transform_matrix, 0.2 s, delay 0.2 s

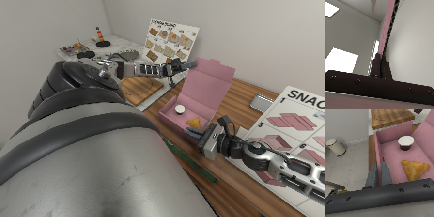R 286 184 899, -24 85 -46, 96 27 1, 9. L 467 375 1050, 36 -80 49, 93 27 -24, 2. Base. Head 56 49. Camera 83 64 1287, 37 54 -76, 83 -56 0
right matrix: -0.134 0.963 -0.236 0.286 0.443 0.271 0.855 0.184 0.886 0.010 -0.463 0.899; gripper: 0.009
left matrix: -0.060 0.931 0.359 0.467 -0.541 0.272 -0.796 0.375 -0.839 -0.243 0.488 1.050; gripper: 0.002
base: 0.000 0.000 0.000
head: 0.977 0.858

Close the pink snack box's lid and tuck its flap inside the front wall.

right matrix: -0.129 0.962 -0.239 0.286 0.451 0.272 0.850 0.183 0.883 0.002 -0.469 0.897; gripper: 0.007
left matrix: 0.383 0.919 0.094 0.400 -0.408 0.260 -0.875 0.355 -0.829 0.297 0.475 1.056; gripper: 0.000
